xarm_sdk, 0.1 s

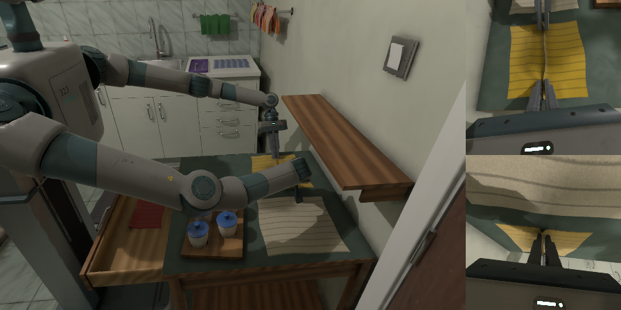R 771 86 778, 7 69 -72, -100 10 0, 10. L 776 273 778, 6 -53 -85, -100 -10 -1, 9. Base. Camera 515 -711 1437, 5 84 -54, 100 -7 -2
right.set_servo_cartesian([771.0, 86.4, 778.0, -179.7, 44.2, -95.3])
right.set_gripper_position(64)
left.set_servo_cartesian([775.6, 272.6, 777.6, -179.6, -31.9, -84.7])
left.set_gripper_position(58)
base.move(0.0, 0.0, 0.0)

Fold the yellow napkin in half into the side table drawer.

right.set_servo_cartesian([770.9, 86.6, 773.4, -179.8, 44.2, -95.4])
right.set_gripper_position(63)
left.set_servo_cartesian([773.8, 273.2, 772.9, -179.8, -32.0, -84.6])
left.set_gripper_position(60)
base.move(-0.1, 0.0, 0.0)
